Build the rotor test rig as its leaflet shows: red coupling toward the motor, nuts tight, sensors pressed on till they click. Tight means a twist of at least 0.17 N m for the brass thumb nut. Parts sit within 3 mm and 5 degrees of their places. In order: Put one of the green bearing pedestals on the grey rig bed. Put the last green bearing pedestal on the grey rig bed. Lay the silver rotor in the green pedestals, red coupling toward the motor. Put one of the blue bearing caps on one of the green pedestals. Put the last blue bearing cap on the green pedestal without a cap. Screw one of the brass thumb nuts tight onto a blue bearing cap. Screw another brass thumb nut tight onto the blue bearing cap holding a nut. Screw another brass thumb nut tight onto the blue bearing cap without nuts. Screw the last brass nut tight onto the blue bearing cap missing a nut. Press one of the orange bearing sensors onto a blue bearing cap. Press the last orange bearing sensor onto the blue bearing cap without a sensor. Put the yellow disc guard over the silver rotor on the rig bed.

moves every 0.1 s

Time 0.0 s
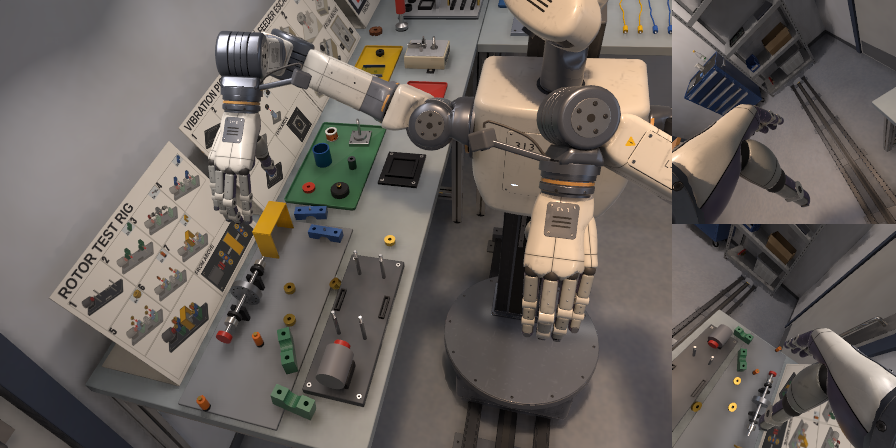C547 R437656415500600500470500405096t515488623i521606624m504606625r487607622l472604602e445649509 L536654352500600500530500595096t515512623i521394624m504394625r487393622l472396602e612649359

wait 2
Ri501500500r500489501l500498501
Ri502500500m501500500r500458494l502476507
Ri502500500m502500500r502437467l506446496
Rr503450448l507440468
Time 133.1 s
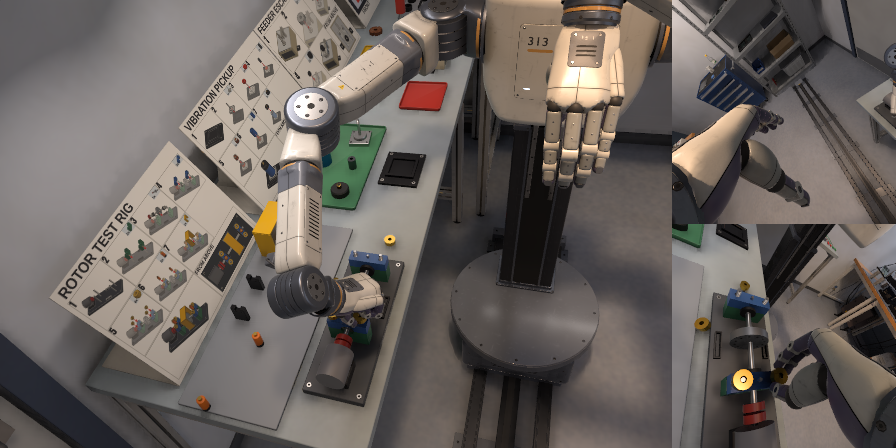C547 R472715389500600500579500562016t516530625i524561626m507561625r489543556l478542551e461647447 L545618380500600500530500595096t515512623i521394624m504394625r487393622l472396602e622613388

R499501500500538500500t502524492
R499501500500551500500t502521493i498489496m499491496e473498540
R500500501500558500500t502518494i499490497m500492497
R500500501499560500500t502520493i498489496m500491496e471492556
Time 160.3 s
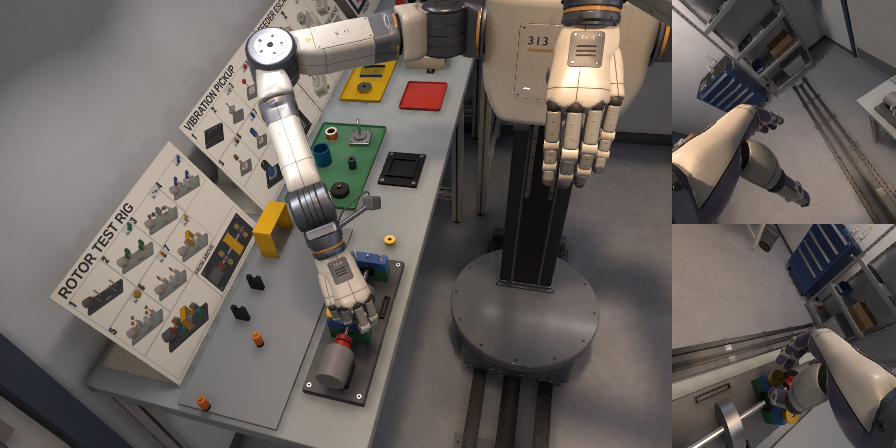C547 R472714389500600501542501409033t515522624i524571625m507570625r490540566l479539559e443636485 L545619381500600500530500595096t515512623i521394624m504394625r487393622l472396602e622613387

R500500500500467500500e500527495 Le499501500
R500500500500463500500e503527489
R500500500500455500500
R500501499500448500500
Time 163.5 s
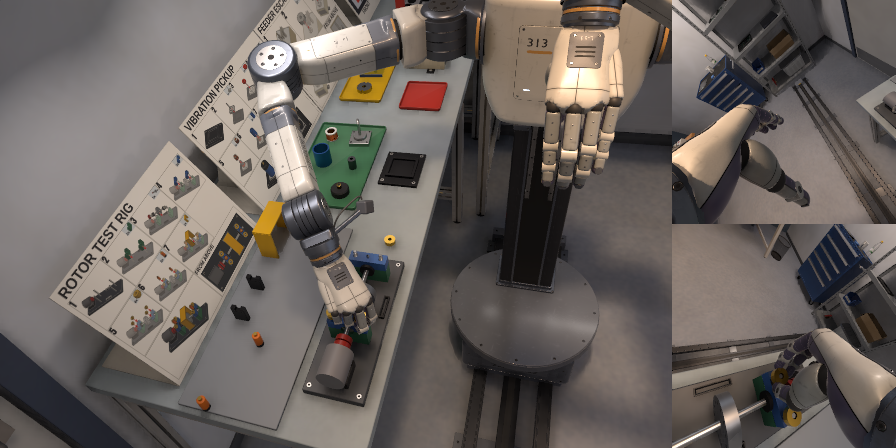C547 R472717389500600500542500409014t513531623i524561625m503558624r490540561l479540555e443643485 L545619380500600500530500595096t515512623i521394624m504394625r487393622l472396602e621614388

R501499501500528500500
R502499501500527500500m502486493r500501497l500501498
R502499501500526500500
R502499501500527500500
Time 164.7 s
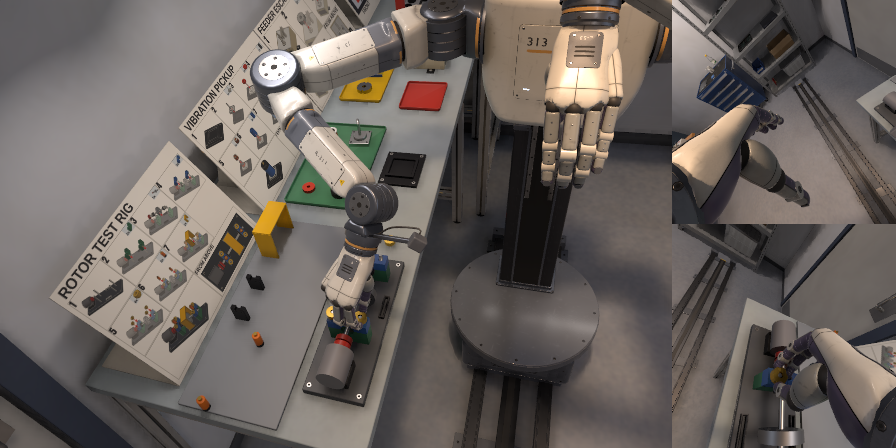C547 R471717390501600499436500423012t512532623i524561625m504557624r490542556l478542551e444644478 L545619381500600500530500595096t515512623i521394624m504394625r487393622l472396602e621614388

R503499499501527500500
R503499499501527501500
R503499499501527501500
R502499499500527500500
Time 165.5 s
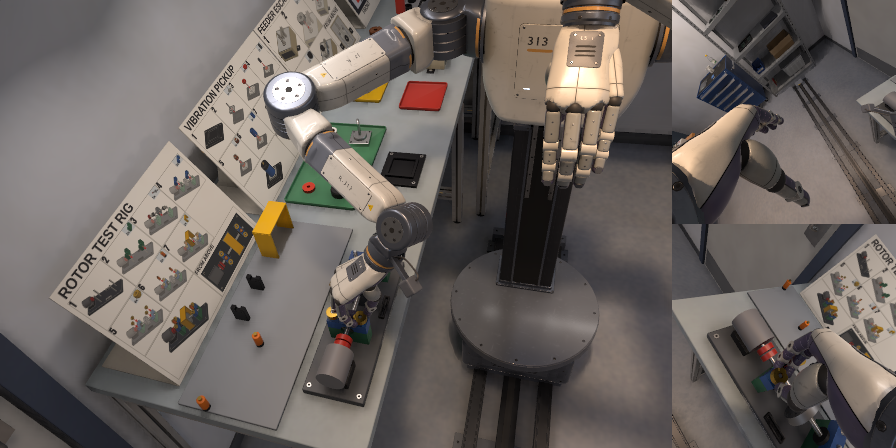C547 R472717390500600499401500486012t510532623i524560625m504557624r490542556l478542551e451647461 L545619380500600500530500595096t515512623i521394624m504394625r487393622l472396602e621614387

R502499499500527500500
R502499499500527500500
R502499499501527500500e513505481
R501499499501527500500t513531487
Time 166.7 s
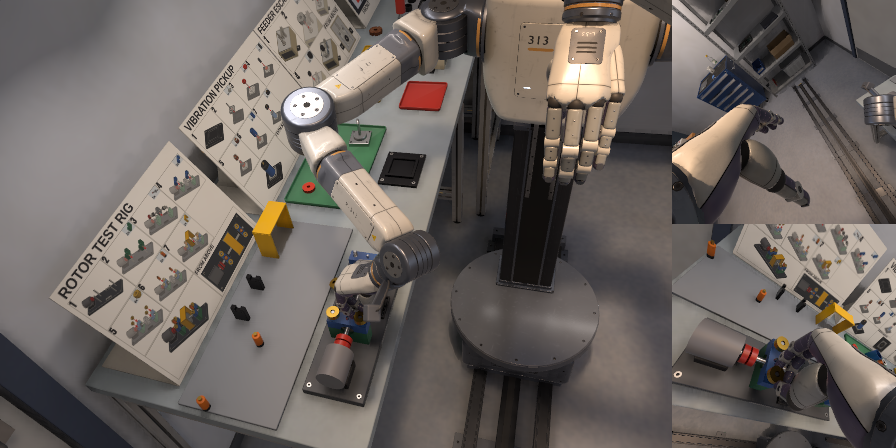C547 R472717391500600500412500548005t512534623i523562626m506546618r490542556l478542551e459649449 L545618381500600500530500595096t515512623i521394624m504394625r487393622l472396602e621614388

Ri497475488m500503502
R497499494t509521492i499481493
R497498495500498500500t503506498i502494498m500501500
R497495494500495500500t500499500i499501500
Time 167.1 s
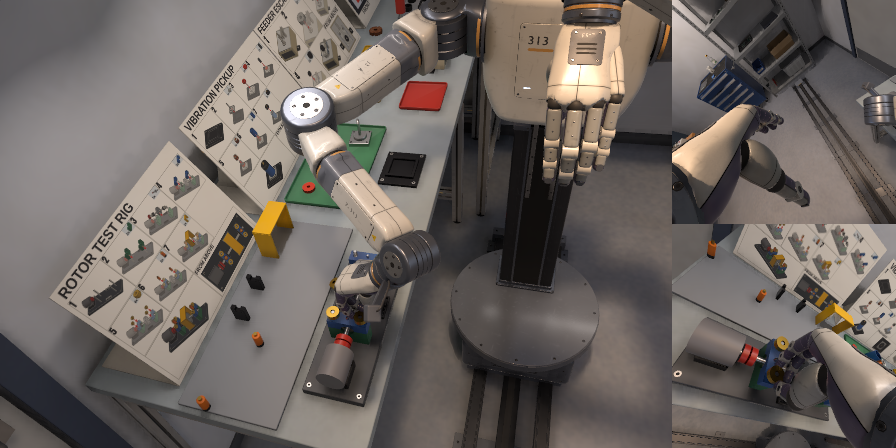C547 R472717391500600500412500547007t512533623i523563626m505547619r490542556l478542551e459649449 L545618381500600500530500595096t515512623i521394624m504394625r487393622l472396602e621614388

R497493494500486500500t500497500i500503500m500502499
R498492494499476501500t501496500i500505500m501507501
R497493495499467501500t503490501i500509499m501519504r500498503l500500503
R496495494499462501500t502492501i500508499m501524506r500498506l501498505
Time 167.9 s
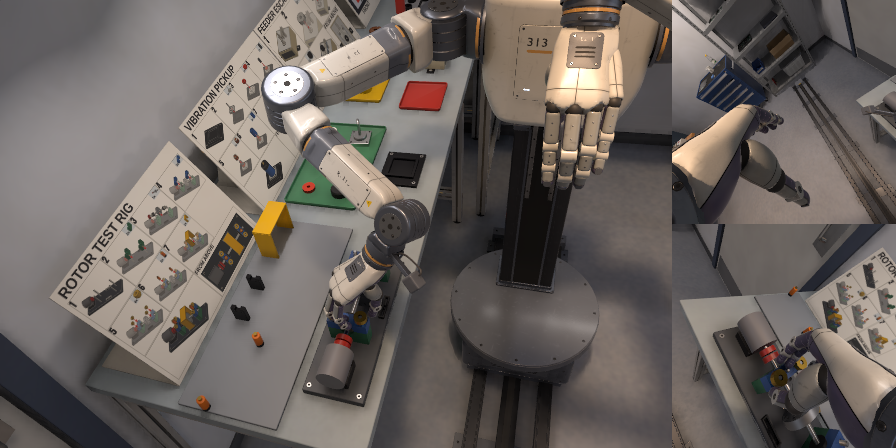C547 R472716389500600500404500473035t515523624i524572626m506573625r490540563l478540557e451644462 L545619381500600500530500595096t515512623i521394624m504394625r487393622l472396602e621614387

Ri500498500m500497500
Rr500500502
R500500500500500500500m500499500l501500501
Rr500501501
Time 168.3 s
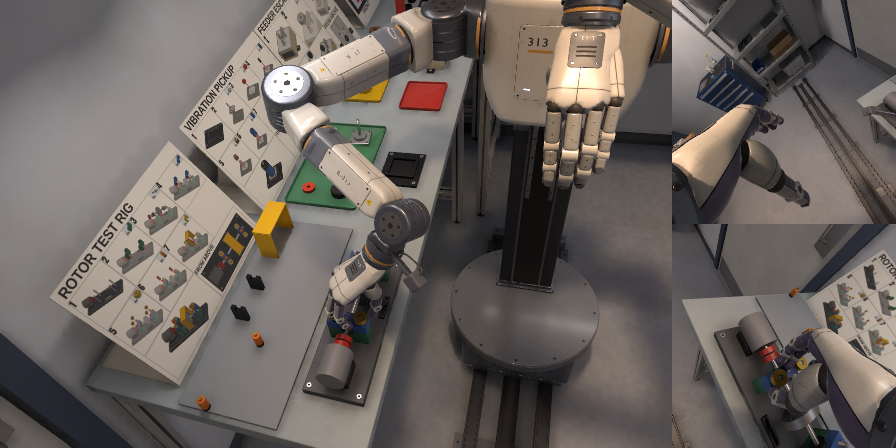C547 R472716389500600500404500472033t515523624i524571625m506571625r490540565l479540559e451644462 L545619380500600500530500595096t515512623i521394624m504394625r487393622l472396602e621614388

R500500501t500504500i500495500m500495500l500499501
R500501500m500495500
R500502500t500504500i500495500m500495500
R500502499500502500500t500504500i500495500m500495500
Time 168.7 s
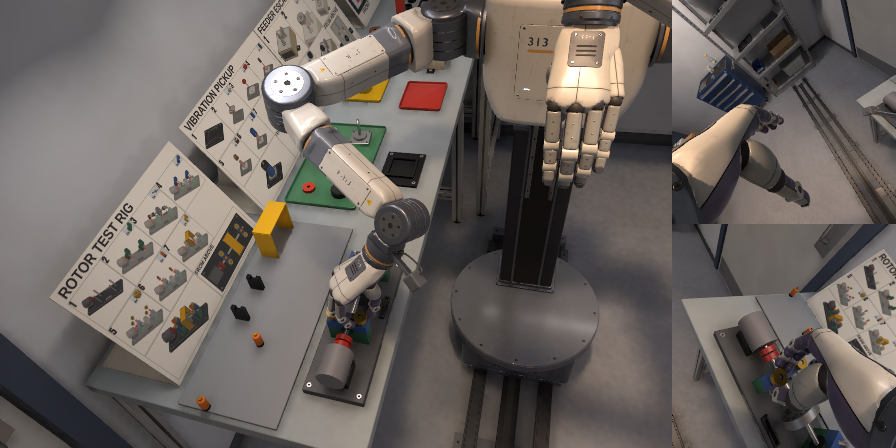C547 R472716389500600500404500472023t515527624i524565625m506565625r490540566l478539560e451644462 L545618381500600500530500595096t515512623i521394624m504394625r487393622l472396602e621614388

R500502500500504500500t500504500i500495500m500495500
R500501500500508500500t500504500i500495500m500495500
R500501500500512500500t500499500i500494500m500500499
R500501500500517500500t501508498i499496499m500496498l501500499
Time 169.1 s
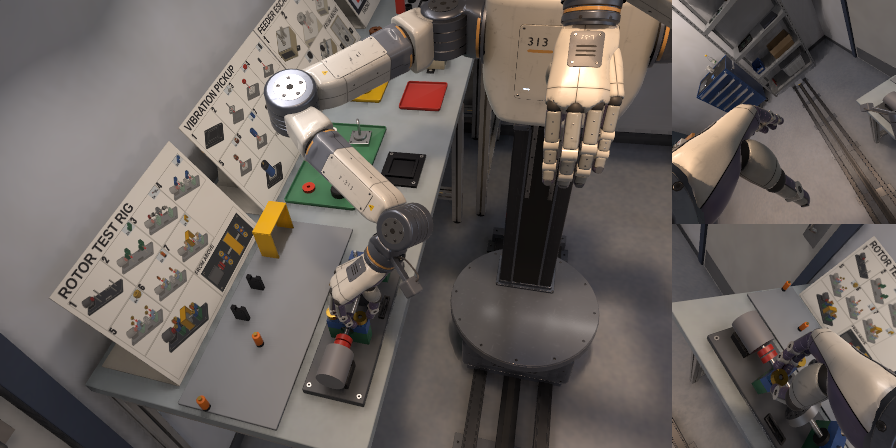C547 R471716389500600499401500485019t514528625i525561626m506563625r490540566l478539560e452645460 L545618381500600500530500595096t515512623i521394624m504394625r487393622l472396602e621614388

R500501500500520500500t503523492i498491496m499490495r500500497l501501498
R500500500500522500500t505534485i497485493m499483492l501500497
R500500500500523500500t506530488i497486494m499486494r500500497l501500497
R500500500500523500500t508532487i497485494m499484493r500500497l501500497e510504486
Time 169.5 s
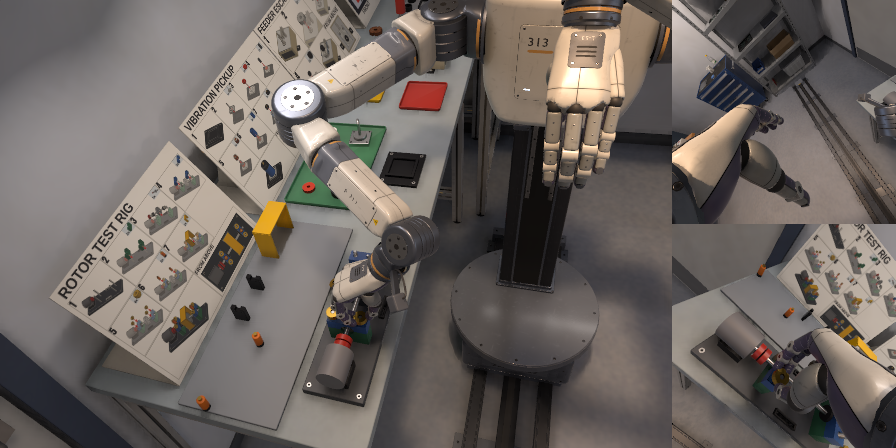C547 R472716389500600499401500516015t510531623i524559625m506562625r490540562l479539556e455647455 L545619380500600500530500595096t515512623i521394624m504394625r487393622l472396602e621614388

R500500501500523500500t510533486i496484494m499483492r500500497
R500500501501522500500t512533486r500500497l500500498
R500500501501522499500t514533485m499482491r500500497l500500498
R500500501500517499500e507499490
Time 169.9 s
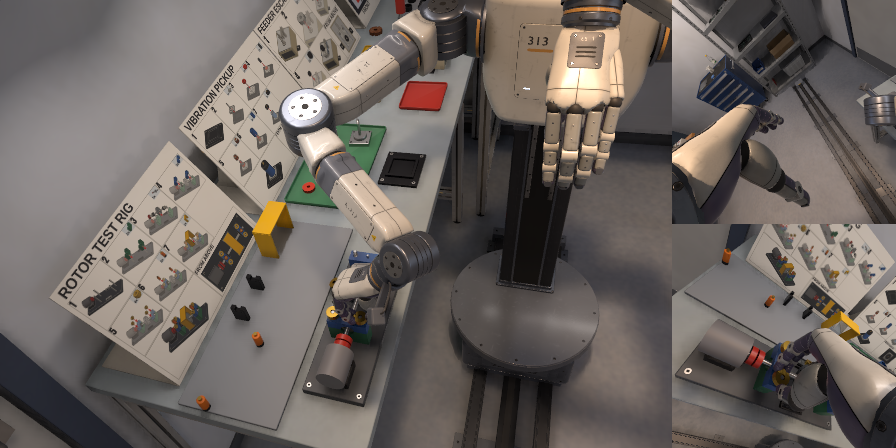C547 R471716388500600500410500544014t508531623i523558625m508563625r490540559l479539554e459649450 L545619380500600500530500595096t515512623i521394624m504394625r487393622l472396602e621614387

R501500501500512500500t517534485i497486494r500501498l500501498
R501500502500508500500e504495494
R501500503500507500500
R500499501500499500500i498488494m497480490r499501499l500501499
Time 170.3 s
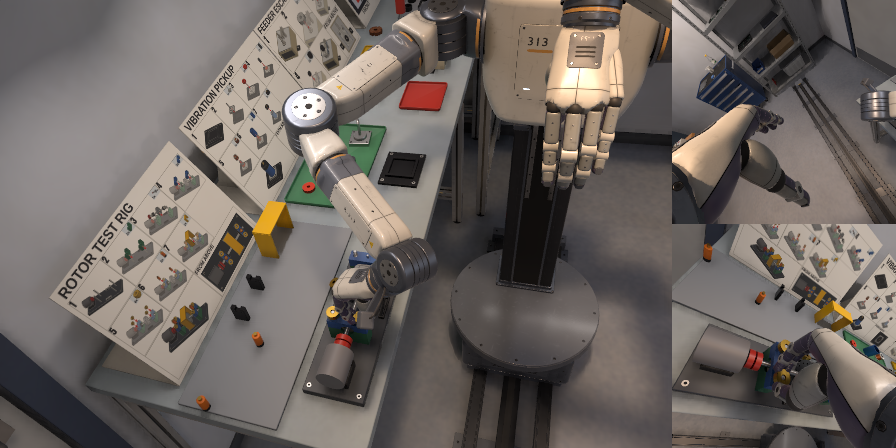C547 R471716388499600499415500553014t513531624i523557624m508563625r490541557l479540552e461648447 L545619380500600500530500595096t515512623i521394624m504394625r487393622l472396602e621614387

hold
R501499501500498500500
Ri498489495r500501499l500501499
hold
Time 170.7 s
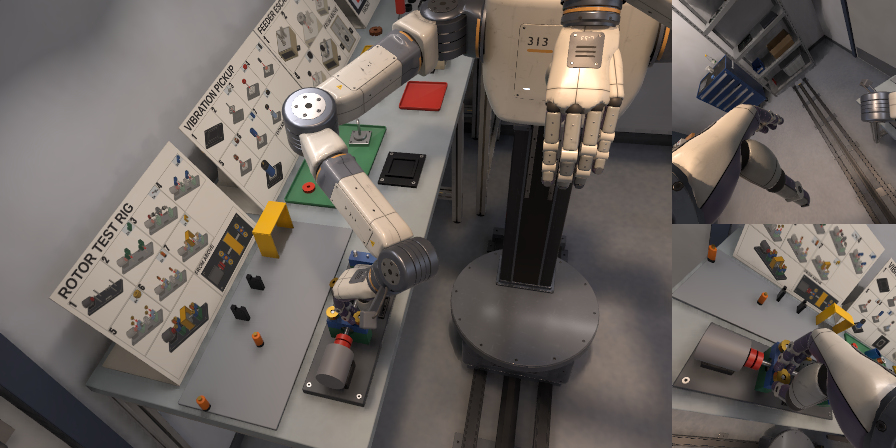C547 R471716388499600500413499550013t515532624i523558624m504563625r490542556l478542551e461648448 L545619380500600500530500595096t515512623i521394624m504394625r487393622l472396602e621614387

R500499501t508529488i498490496m501483492
Rt503512496i499495498m501493497
Rt500499500i499500500m500501500r500499501l500499501
Rt500497500i500502500m500503500
Rt500496500i500504500m500505500
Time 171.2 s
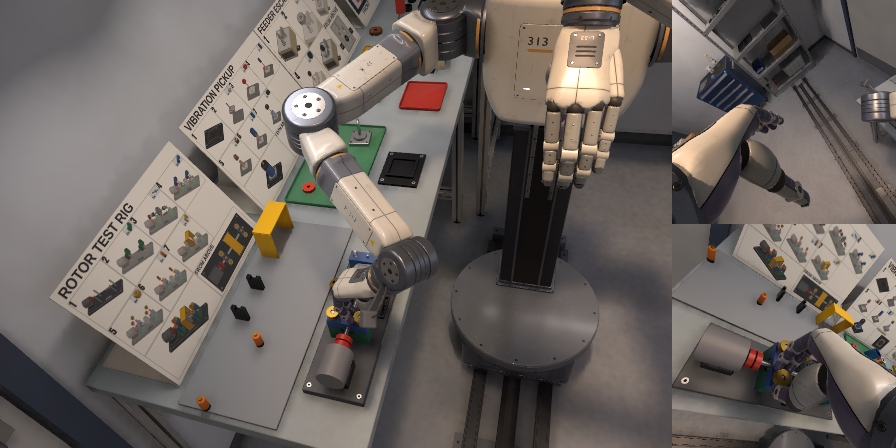C547 R471716388499600499414499550019t514528624i523560624m504565625r490541557l478541551e460648448 L545618380500600500530500595096t515512623i521394624m504394625r487393622l472396602e621614387

Rt501490500i500512500m501511500r500500503l501499502
Ri500514500m502507500r500499504l501498503
Rt501495501i500509501r500499503l501499505
Rr500499505
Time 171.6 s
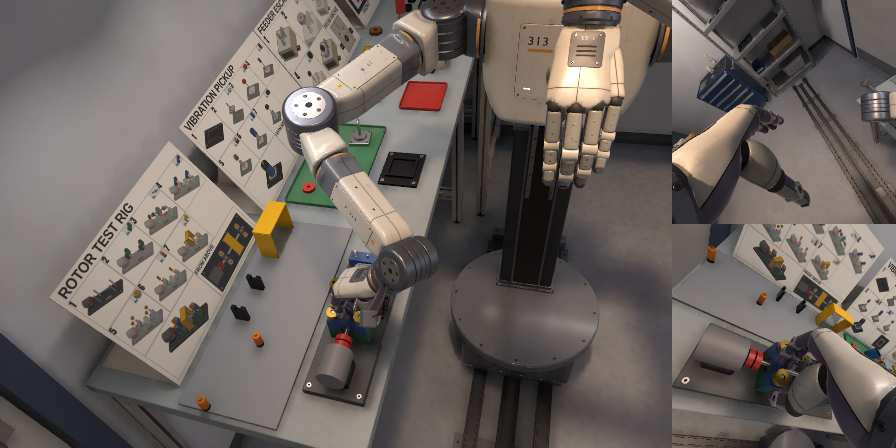C547 R471716388499600499414500550037t515520624i523570624m506573625r490540561l479539556e460647448 L545618380500600500530500595096t515512623i521394624m504394625r487393622l472396602e621614387

Rt500501500i500503501l501499503
R500500501t500501500i500504501r500500504l500499502
R500493501i501504501l500500502
R500485501i501505501e499486500
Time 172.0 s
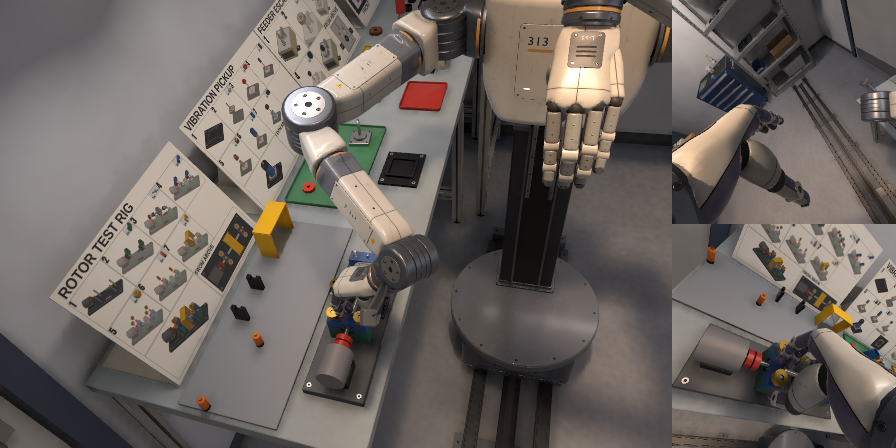C547 R471714388499600499414499550037t515521624i524573626m506573625r490540565l479539559e460647448 L545619380500600500530500595096t515512623i521394624m504394625r487393622l472396602e621614387

R499477500i500502500r500500501e499477499
R500473500500500499500i500499500m501500500e500472500
R501476500e501477499
R500482500e501482500
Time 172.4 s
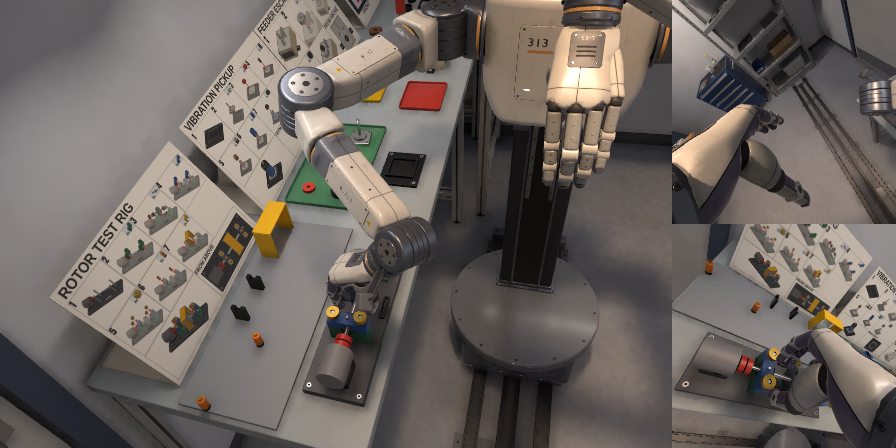C547 R471705388500600499414500550037t515521625i524573626m507573625r490540566l479539559e460638448 L545618380500600500530500595096t515512623i521394624m504394625r487393622l472396602e621614388

R499491500501500500500i500499500
R500497500
hold
hold
R500500500
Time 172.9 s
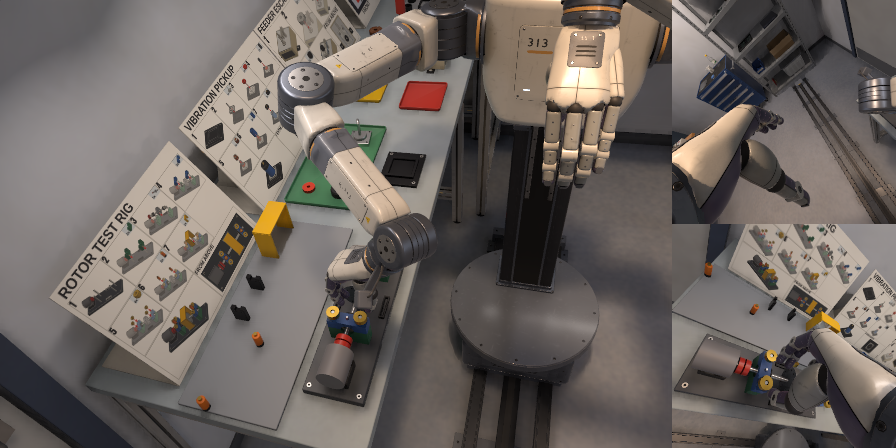C547 R471703388500600500414500550037t515521625i524573626m507573625r490540566l479539559e460635448 L545618380500600500530500595096t515512623i521394624m504394625r487393622l472396602e621614388

B497500500
B487500500
B471500500
B455500500
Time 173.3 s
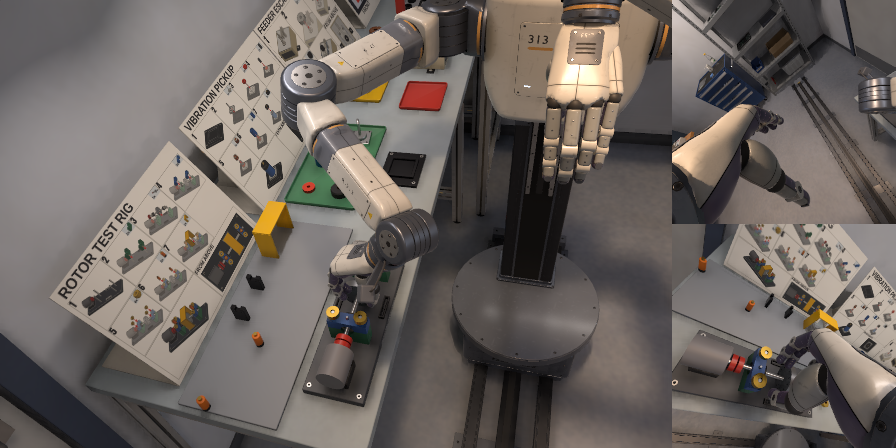C547 R473704394500600501414500550037t515521625i524573626m507573625r490540566l479539559e462635453 L546619385500600501530499595096t515512623i521394624m504394625r487393622l472396602e623614392

R502496506499500500500 B446500500
B446500500
B454500499
B467500499
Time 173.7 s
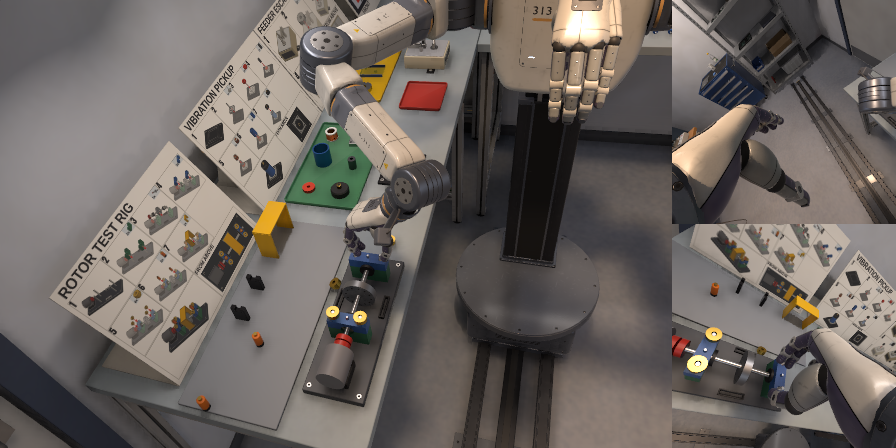C547 R480702417500600499414500550037t515521625i524573626m507573625r490540566l479539559e468635473 L554618409500600499531501595096t515512623i521394624m504394625r487393622l472396602e629614413

B484500500
hold
hold
hold
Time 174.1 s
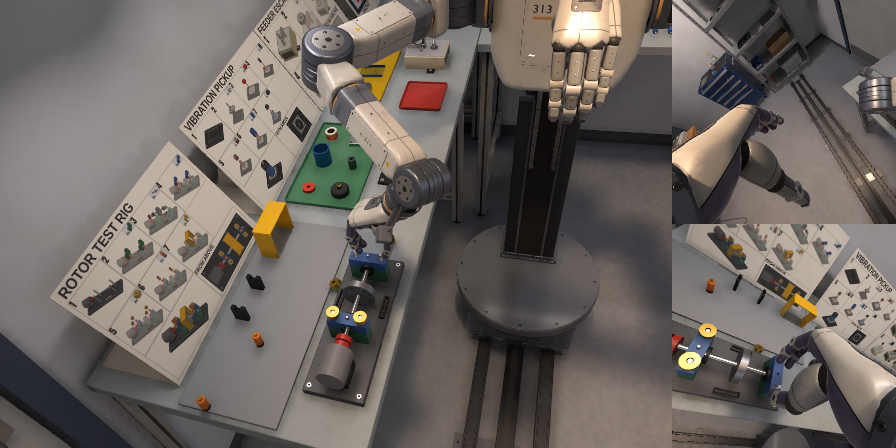C547 R480703417500600500414500550037t515521625i524573626m507573625r490540566l479539559e469635477 L554619409500600500530500595096t515512623i521394624m504394625r487393622l472396602e630614417

hold
hold
hold
hold
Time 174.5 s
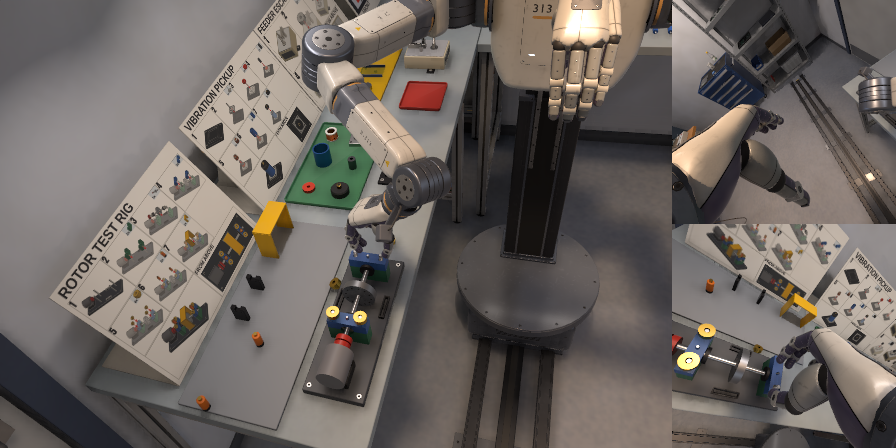C547 R481703418500600500414500550037t515521625i524573626m507573625r490540566l479539559e469635477 L554618410500600500530500595096t515512623i521394624m504394625r487393622l472396602e630614417

hold
hold
R500500500
R500495501t500499500i500501500
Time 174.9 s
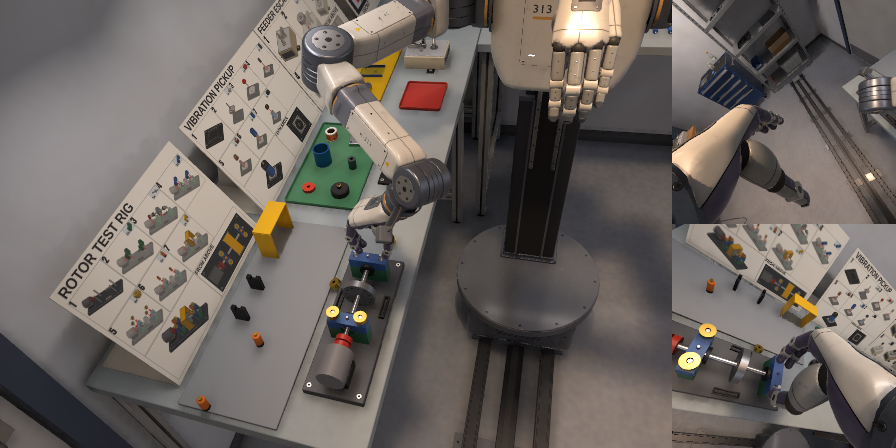C547 R480703418500600500414500550037t515521625i524573626m507573625r490540566l479539559e469635477 L554618410500600500530500595096t515512623i521394624m504394625r487393622l472396602e630614417

R500485500e501486501
R496482501498493500500e496479509
R490491503495480499500e484484525
R483505507492469498500m500501500e474495539
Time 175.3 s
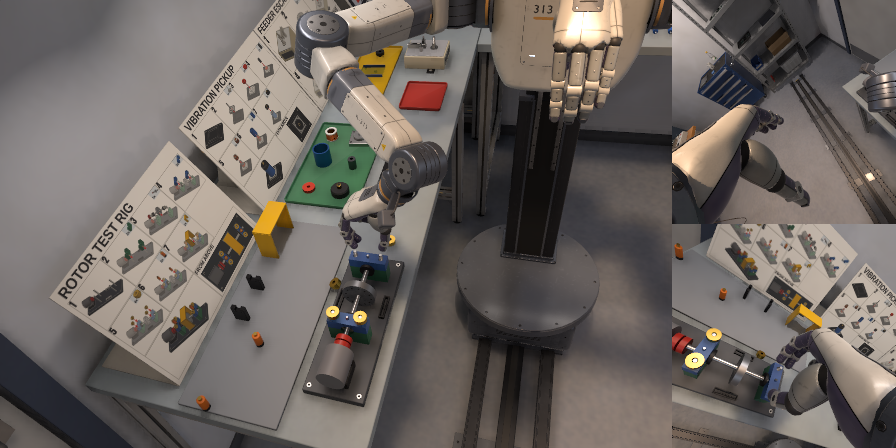C547 R478699418501600496406503535038t515520625i524574626m507573625r490540566l479539559e467630481 L554619409500600500530500595096t515512623i521394624m504394625r487393622l472396602e630614417

R479514508490463497500e468508551
R478518507489461497500e469513557
R478520507489460497500
R479519506489460497500
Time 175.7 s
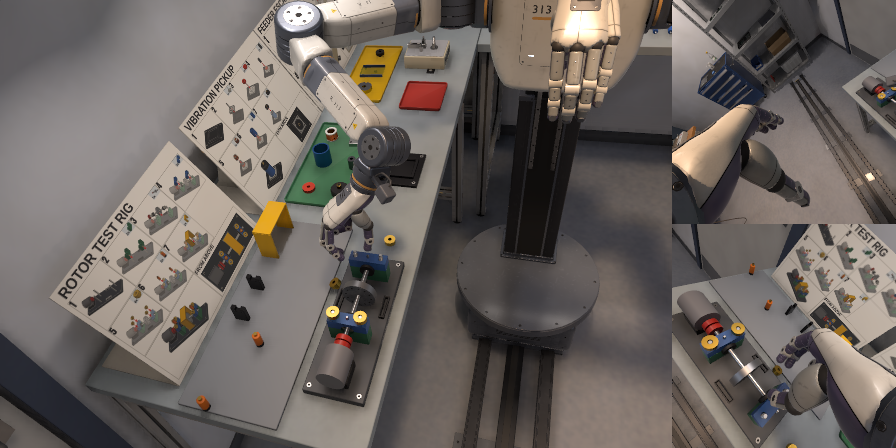C547 R470706420511598485402508481039t515520624i524574626m507574625r490540566l479539559e456633502 L554619410500600500530500595096t515512623i521394624m504394625r487393622l472396602e630614417

R479519506489460497500
R478519506488460497500
R477520507488460497500e494510550
R478518506489464497500e497507537
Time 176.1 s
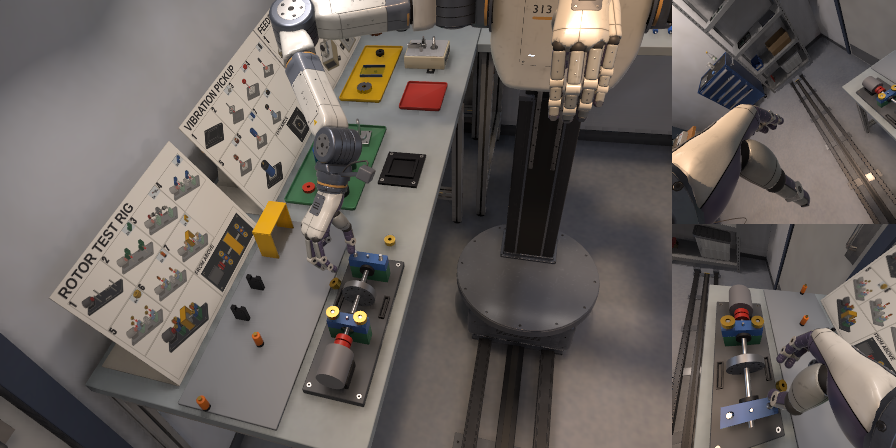C547 R462713423525595481427505431039t515520624i524574626m507574625r490540566l479539559e451639525 L554618410500600500530500595096t515512623i521394624m504394625r487393622l472396602e630614417

R483513503491473498500e499505522
R487510502493480498500e501503511
R490508502495483498500e500501505
R489508502495483499500
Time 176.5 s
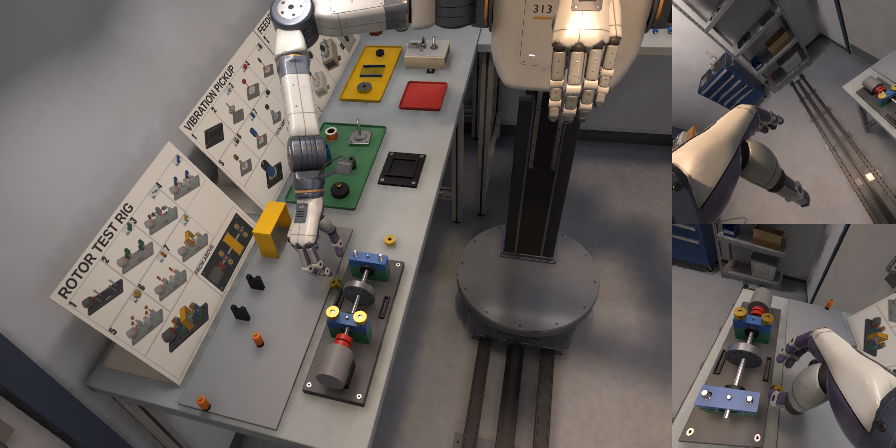C547 R458717424534592481451500413039t515520624i524574626m507574625r490540566l479539559e450640530 L554618409500600500530500595096t515512623i521394624m504394625r487393622l472396602e630614417

R489509502495483499500
R489509501495484499500
R491508501495484499500e501517500
R492508502496484499500e501521500
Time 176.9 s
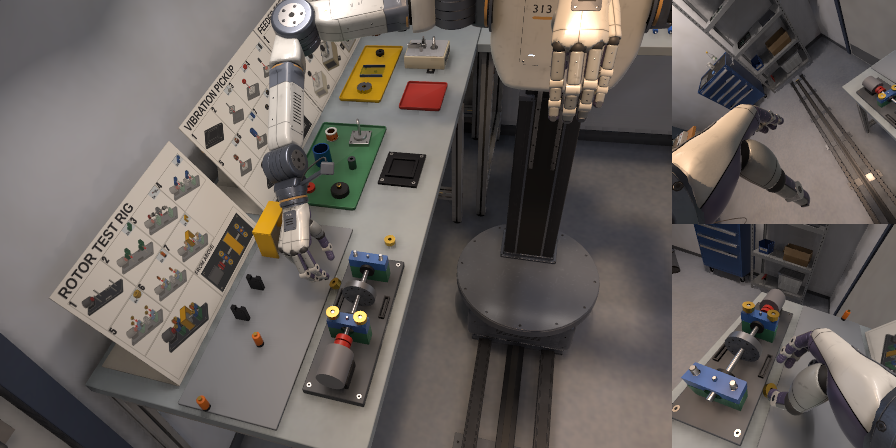C547 R454721425539591483471495404039t515520624i524574626m507574625r490540566l479539559e450644530 L554619409500600500530500595096t515512623i521394624m504394625r487393622l472396602e630614417

R492509502495484499500e502522499
R492516502495484499500
R492525502495486499500
R495524500497491500500
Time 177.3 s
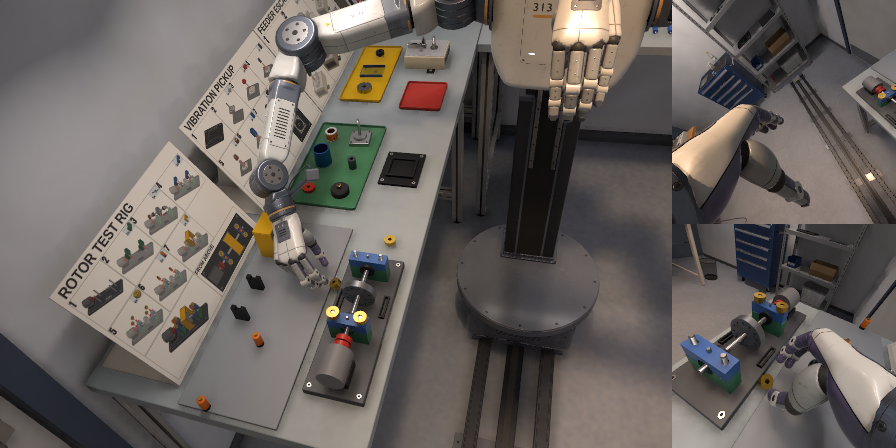C547 R451728426544589486491489401039t515520624i524574626m507574625r490540566l479539559e451653527 L554618410500600500530500595096t515512623i521394624m504394625r487393622l472396602e630614416

R498517500499496500500
R500507500
hold
R501500500
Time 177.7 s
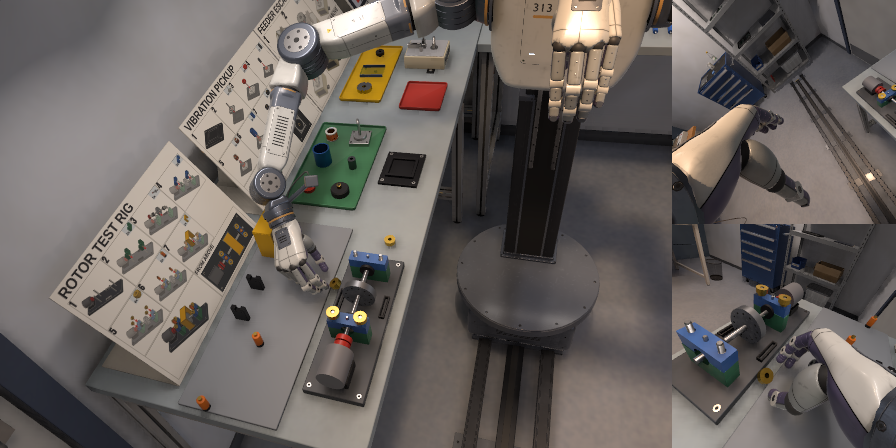C547 R451731426544589487493489401039t515520624i524574626m507574625r490540566l479539559e452656525 L554618410500600500530500595096t515512623i521394624m504394625r487393622l472396602e630614416

hold
hold
hold
R506503500497501500500e500506505
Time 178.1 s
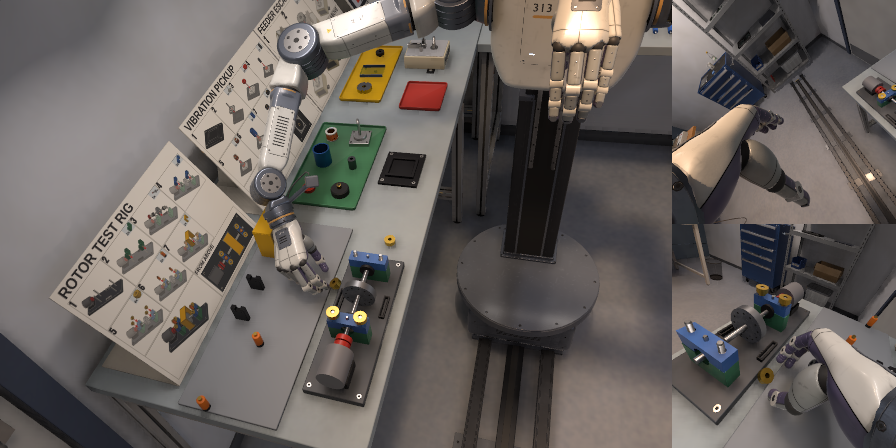C547 R451731425544589487492489401039t515520624i524574626m507574625r490540566l479539559e452656525 L554619409500600500530500595096t515512623i521394624m504394625r487393622l472396602e631614416

R511506500494502500500e501511511
R513510500494501500500e502514509
R511511498495501500500e503514506
R507508498
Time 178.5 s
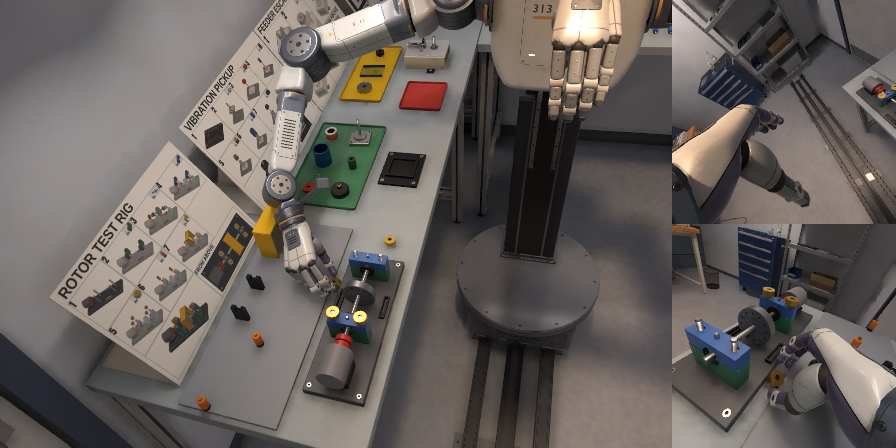C547 R455734425543588479490481402037t516521624i524574626m507574625r490540566l479539559e452661529 L554618410500600500530500595096t515512623i521394624m504394625r487393622l472396602e630614417

hold
Rt498498500
Rt497498500
Rt496498500
Rt497504500i500495500m500495500
